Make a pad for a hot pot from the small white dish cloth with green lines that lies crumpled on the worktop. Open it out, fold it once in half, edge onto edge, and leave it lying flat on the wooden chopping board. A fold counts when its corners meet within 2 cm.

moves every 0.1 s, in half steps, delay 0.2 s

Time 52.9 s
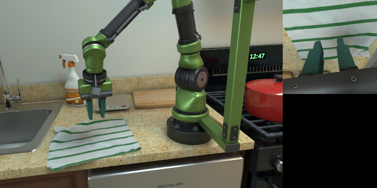C518 R462567410488597520412499452028e529466417

R454472524487424482500
R458474522487428482500
R466478517489444485500
R477486511492460491500
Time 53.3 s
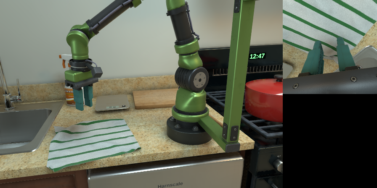C518 R450560416496600504456502410028e522468420

R489494504
R497498502499492498500
R501500502500498500500
hold
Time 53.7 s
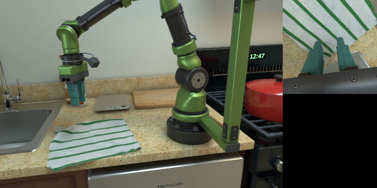C518 R447558417500600500473500404028e518469420

hold
R490510510500492500500
R476522523500482500500
R459538540500470500500
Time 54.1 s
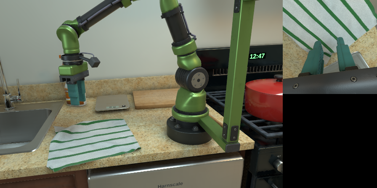C518 R447558417500600500474500404028e518469420

R446552555500458500500
R438560564500450500500
R435562568501448502500
R437562567501450502500
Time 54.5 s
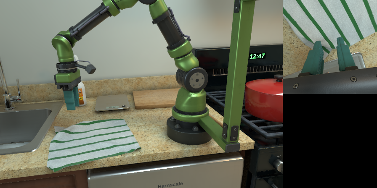C518 R438567427501600500498500400028e508473421

R440558560501452502500
R453544546500462500500
R468528533500476500500
R484514516499488503500
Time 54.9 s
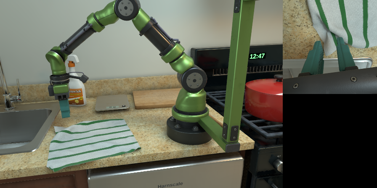C518 R424581441501600500536500407028e490486429

hold
hold
hold
hold
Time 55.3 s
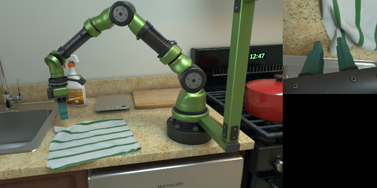C518 R422583443500600500541500409028e489488431

hold
R497516499502492499500
R495532499502484499500
R495544499500480500500
R496548500500480500500
R497544499500486500500
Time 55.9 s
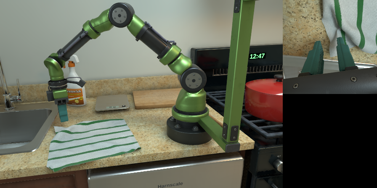C518 R421586443500600500546500411028e487489431

R500532500
R500518500
R500506500
hold
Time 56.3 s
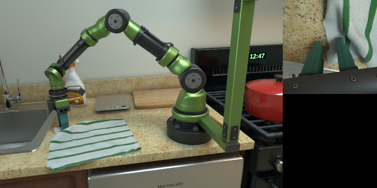C518 R421595443500600500555500417028e484493432

hold
R500502500500500500495
hold
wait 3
R500502500500500500495
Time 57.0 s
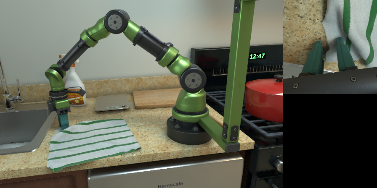C518 R421595443500600500555500417023e484493432

hold
R501502502500500500495
hold
R500504500500502500496
